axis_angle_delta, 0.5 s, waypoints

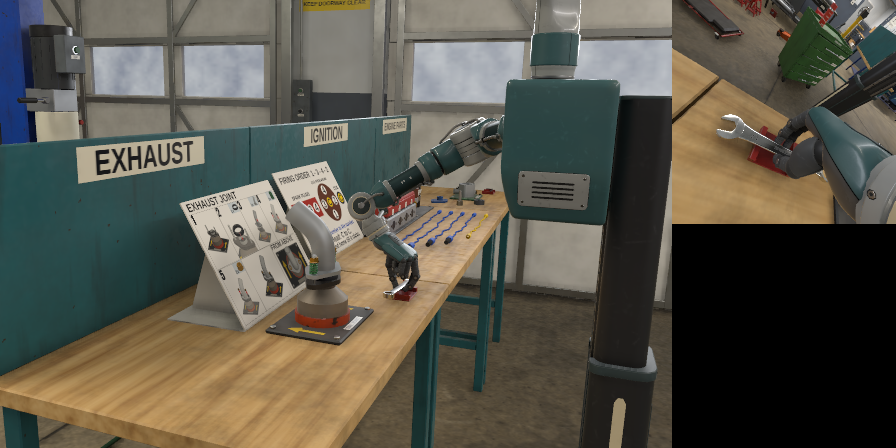R 389 -358 29, -2 -4 -100, -100 7 1, 12, tips 14 32 124, 24 59 125, 6 59 125, -10 43 56, -22 42 51. Base. Camera -4 1110 491, 36 -91 -20, -93 -37 2

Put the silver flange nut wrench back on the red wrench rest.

position: -0.1 0.0 -0.4; rotation: 0.06 -0.80 0.59 0.2; gripper: 0.0; thumb: 0.3 2.0 -0.7; index: -0.2 -1.0 -0.4; middle: -0.1 -1.1 -0.5; ring: 0.0 -0.1 0.0; little: 0.0 0.0 0.0
base: 0.0 0.0 0.0
